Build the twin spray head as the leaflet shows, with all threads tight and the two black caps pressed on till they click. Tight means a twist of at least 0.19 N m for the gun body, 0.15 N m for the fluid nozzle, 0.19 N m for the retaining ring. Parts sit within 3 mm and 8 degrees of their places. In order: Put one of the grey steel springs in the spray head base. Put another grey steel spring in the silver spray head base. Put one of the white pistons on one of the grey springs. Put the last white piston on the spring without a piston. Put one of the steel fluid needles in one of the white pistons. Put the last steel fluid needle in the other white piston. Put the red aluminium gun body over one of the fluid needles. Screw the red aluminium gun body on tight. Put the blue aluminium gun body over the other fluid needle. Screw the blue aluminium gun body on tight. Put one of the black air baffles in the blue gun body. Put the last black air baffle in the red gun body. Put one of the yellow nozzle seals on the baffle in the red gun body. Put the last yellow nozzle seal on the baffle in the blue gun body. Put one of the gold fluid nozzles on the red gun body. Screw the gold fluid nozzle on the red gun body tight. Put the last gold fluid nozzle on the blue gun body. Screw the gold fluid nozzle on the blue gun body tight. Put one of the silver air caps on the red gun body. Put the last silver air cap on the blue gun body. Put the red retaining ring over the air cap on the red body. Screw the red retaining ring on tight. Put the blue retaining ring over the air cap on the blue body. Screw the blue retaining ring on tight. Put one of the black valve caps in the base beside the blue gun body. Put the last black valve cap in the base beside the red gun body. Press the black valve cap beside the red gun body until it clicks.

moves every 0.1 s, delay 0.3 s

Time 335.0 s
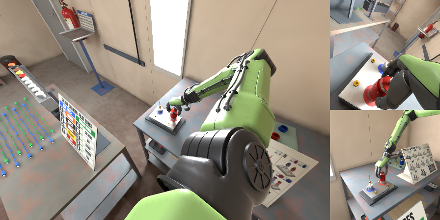C550 R516663380500600499415501552044t515517624i524576625m506576625r490540566e570557338 E448550

Rt500506499i499497499m500497499r500500499
Rt501514498i499494499m500494498r500500497
Rt501519496i499491498m500492497
Rr500500497
Rt501518496i499489498m499490497r500500497
R500501500500503500500
R500502500500509500500r500500497
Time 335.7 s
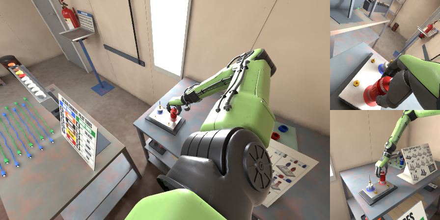C550 R516663380500600499415501552037t515520624i524573625m506573625r490540563e570557338 E448550

R500503500500513500500
R500503500500515500500t502519496i499491498m500491498r500501497
R500503501500516500500
R501503501500516500500
R501502500500516500500t504519496m500492498r500501499
